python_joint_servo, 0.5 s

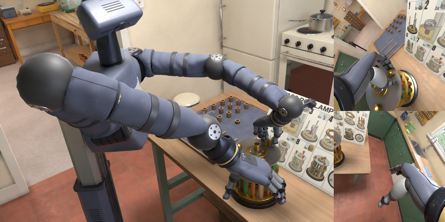R joints 7 136 -21 132 90 -23 47, 414 -372 340, 0 0 -100, 100 0 0, 96, tips 15 -12 123, 21 106 124, 4 106 125, -13 107 122, -28 104 102. L joints 87 -10 -103 45 -90 115 -13, 559 17 203, 0 0 -100, 41 -91 0, 30, tips 15 -24 124, 24 -69 125, 6 -69 125, -10 -40 66, -22 -40 59. Torso joints 773. Base. Camera 287 -917 892, -8 87 -49, 99 3 -11
right.servo_j([0.125, 2.367, -0.367, 2.312, 1.565, -0.398, 0.816])
right.gripper.move(0.096)
right.move_thumb(0.015, -0.012, 0.123)
right.move_index(0.021, 0.106, 0.124)
right.move_middle(0.004, 0.106, 0.125)
right.move_ring(-0.013, 0.107, 0.122)
right.move_little(-0.028, 0.104, 0.102)
left.servo_j([1.526, -0.167, -1.804, 0.781, -1.578, 2.012, -0.226])
left.gripper.move(0.030)
left.move_thumb(0.015, -0.024, 0.124)
left.move_index(0.024, -0.069, 0.125)
left.move_middle(0.006, -0.069, 0.125)
left.move_ring(-0.010, -0.040, 0.066)
left.move_little(-0.022, -0.040, 0.059)
torso.move(0.773)
base.move(0.000, 0.000, 0.000)

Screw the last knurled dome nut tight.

right.servo_j([0.112, 2.366, -0.371, 2.316, 1.526, -0.386, 0.851])
left.servo_j([1.537, -0.236, -1.936, 0.564, -1.329, 1.998, -0.069])
torso.move(0.778)
